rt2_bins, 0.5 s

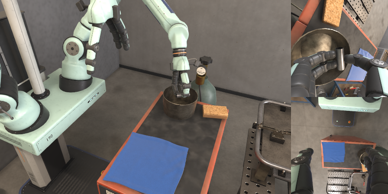R 445 -66 382, 0 0 -100, 0 100 0, 152, tips 0 -92 177, 15 90 178, -15 90 178. L 634 200 99, 29 -41 -87, 50 -71 50, 18, tips 0 23 159, 15 -18 160, -15 -17 160. Camera 827 -612 701, -34 73 -59, 91 42 0

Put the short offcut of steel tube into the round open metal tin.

0 128 128 128 128 128 128 0 128 128 128 128 128 128 128 128 128 127 128 88 128 128 128 250 128 128 128 128 128 128 128 128 128
